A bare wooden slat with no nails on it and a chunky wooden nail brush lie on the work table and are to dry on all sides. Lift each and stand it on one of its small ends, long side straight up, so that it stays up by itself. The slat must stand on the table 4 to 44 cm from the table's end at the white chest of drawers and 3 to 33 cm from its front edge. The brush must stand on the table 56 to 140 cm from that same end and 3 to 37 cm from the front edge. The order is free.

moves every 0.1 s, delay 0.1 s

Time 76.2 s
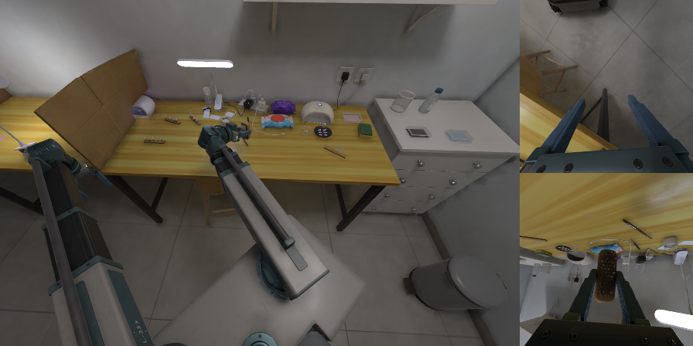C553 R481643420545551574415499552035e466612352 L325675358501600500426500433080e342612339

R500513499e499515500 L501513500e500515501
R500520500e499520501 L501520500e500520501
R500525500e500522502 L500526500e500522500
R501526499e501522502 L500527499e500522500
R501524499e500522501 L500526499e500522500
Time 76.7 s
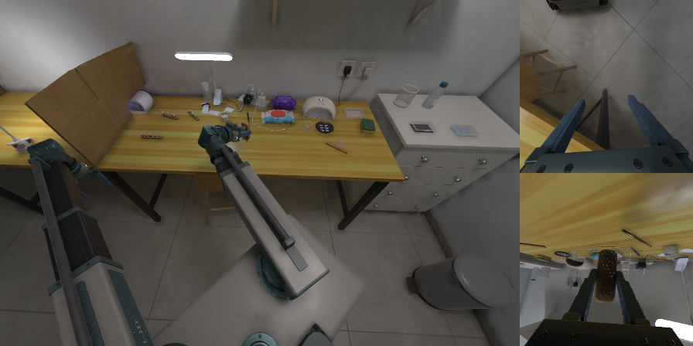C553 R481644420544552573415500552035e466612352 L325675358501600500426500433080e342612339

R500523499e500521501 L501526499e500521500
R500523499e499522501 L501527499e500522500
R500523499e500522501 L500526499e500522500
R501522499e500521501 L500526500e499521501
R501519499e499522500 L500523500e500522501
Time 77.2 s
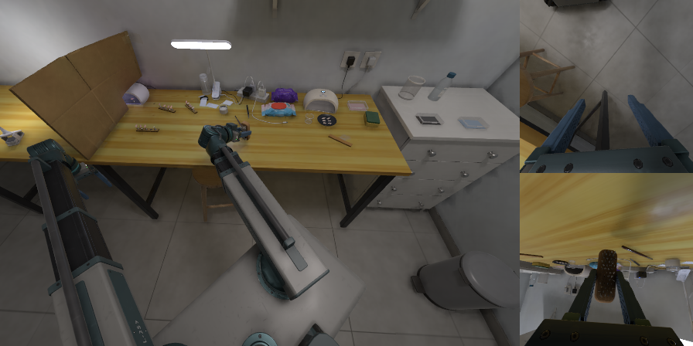C553 R481644420544552573415500552035e466611352 L325675358501600500426500433080e342611339

R500513499e499518499 L501517499e500518500
R500505500
hold
L500497500
hold
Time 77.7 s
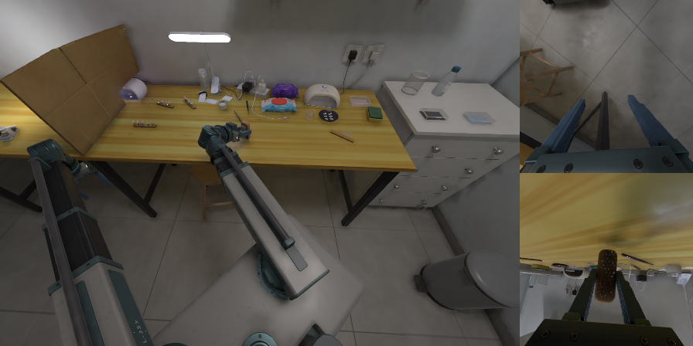C553 R481643420545551574415499552035e466612352 L325675358501600500426500433080e342612339

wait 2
R500499499
R500500499 L501500499
R500501499 L501501499
R501501499 L500502500
R501502499 L500502500
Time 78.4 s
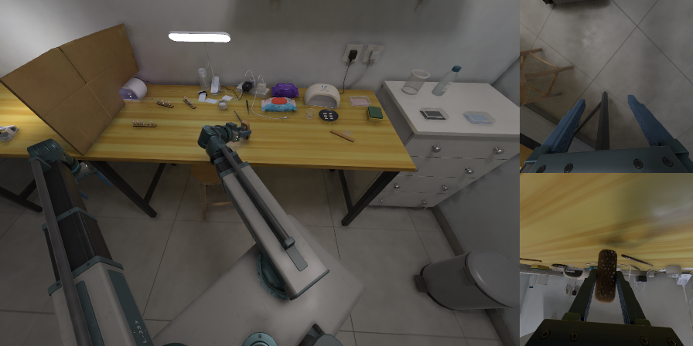C553 R481643420545551574415500552035e466612352 L325675358501600500426500433080e342612339

R501503499 L500503499
R500503499 L500503499
R500502500 L500502499
R500502500 L501502499
R501502499 L501502500
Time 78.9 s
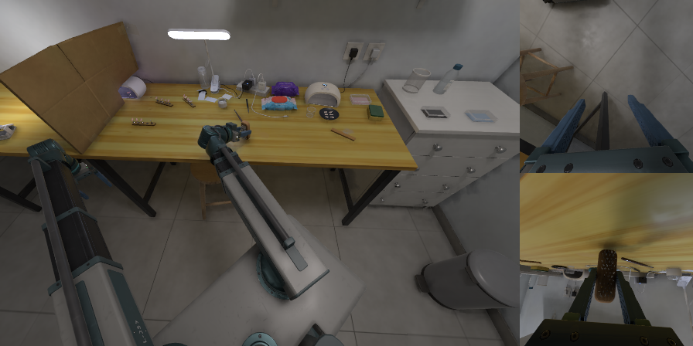C553 R481643420545551574415500552035e466612352 L325675358501600500426500433080e342612339

R501501499 L500501500
R500500499 L500500499
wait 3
L500499500
R501499500
R501500500 L501500500
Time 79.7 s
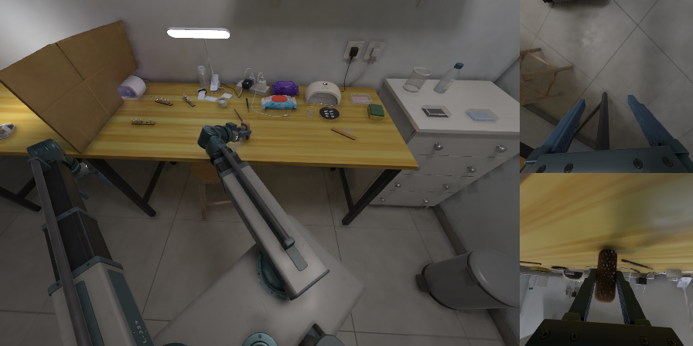C553 R481643420545551574415499552035e466612352 L325675358501600500426500433080e342612339

hold
hold
L500498499
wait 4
R500499499 L500499499
R500500499 L500500499
hold
hold
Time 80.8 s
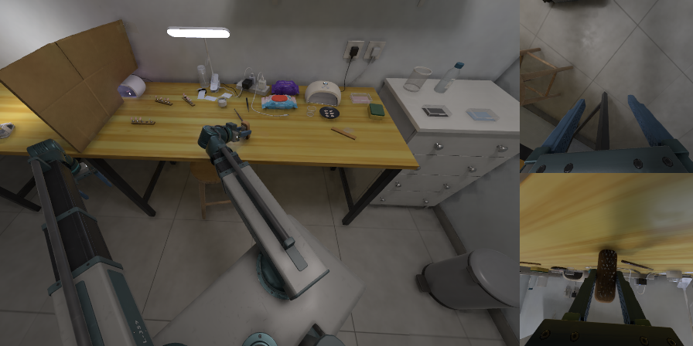C553 R481643420545551574415500552035e466612352 L325675358501600500426500433080e342612339

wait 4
R500498499500500500506
hold
R501499500500500500514
hold
R501498499500500500494
R500498499
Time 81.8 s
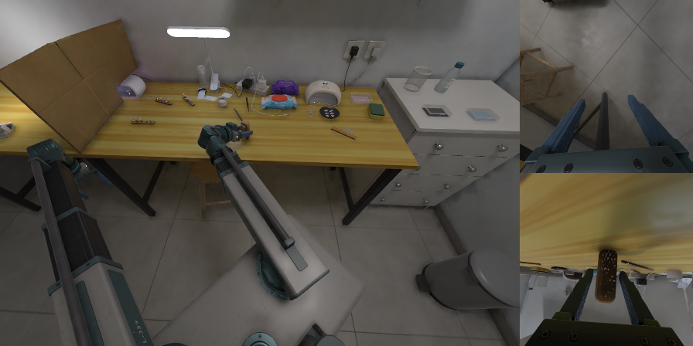C553 R481643420545551574415500552049e466612352 L325675358501600500426500433080e342612339

hold
hold
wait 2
R501498499500500500504
hold
hold
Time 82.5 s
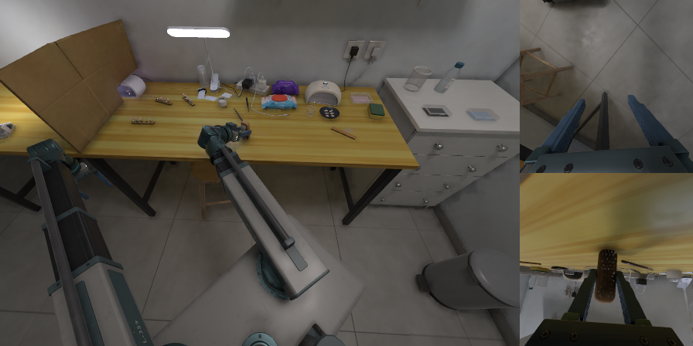C553 R481643420545550574415500552036e466612352 L325675358501600500426500433080e342612339

R500499500
R500499500500500501505
hold
R501498499500500500506
hold
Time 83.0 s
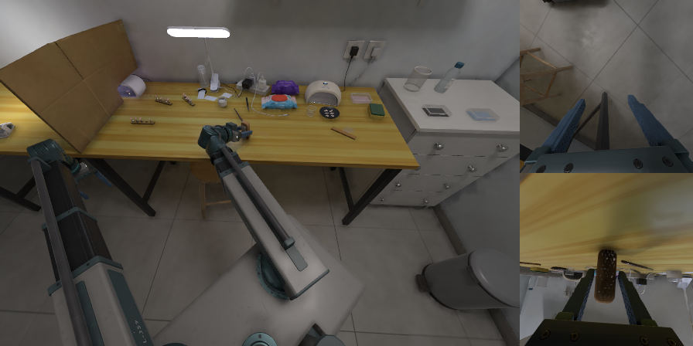C553 R481643420545551574415499552045e466612352 L325675358501600500426500433080e342612339

R500498499500500500509
hold
R500498499500500500510
hold
hold
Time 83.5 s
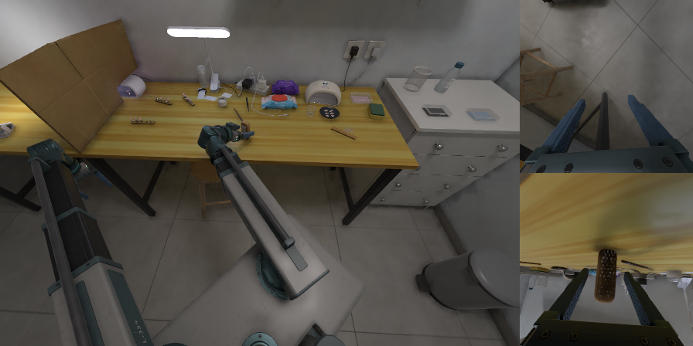C553 R481643420545550574415500552070e466612352 L325675358501600500426500433080e342612339

hold
L500497499
R501494500e500495501 L500493499e500495500
R501488500e500489501 L501487500e500489500
R500481499e500483500 L501481500e500483501
R500476499e499480499 L500476499e500480500
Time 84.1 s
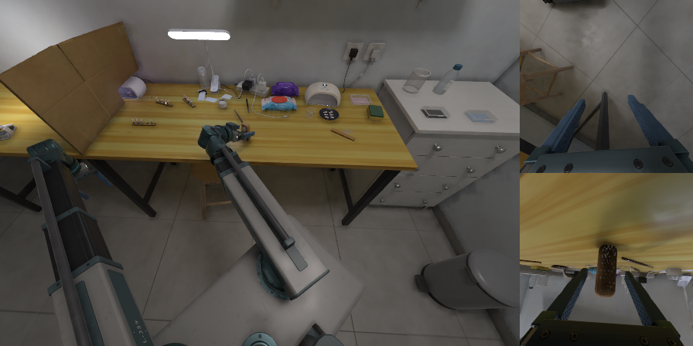C553 R481643420545550574415500552070e466612352 L325675358501600500426500433080e342612339

R501471499e499478499 L500471499e500478500
R501471499e499478499 L500469500e500478500
R500472499e499478499 L501469500e500478501
R500474500e499478500 L501470499e500478500
R501474500e500479500 L500470499e500479500
